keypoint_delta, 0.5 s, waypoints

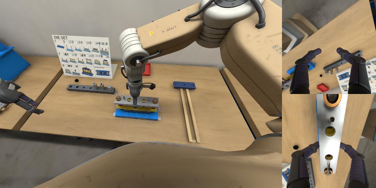R -23 449 256, 1 100 -2, -10 -2 -100, 49, tips 0 -32 146, 0 34 146. L -440 362 173, 0 100 0, -81 0 59, 42, tips 0 29 146, 0 -29 147. Base. Head -9 56. Camera 597, 0 83 55, 100 0 0

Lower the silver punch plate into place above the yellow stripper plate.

R501504500498500486501500516t500518495i500473492 L500500500496500502504500496t500500500i500499500 B500500500
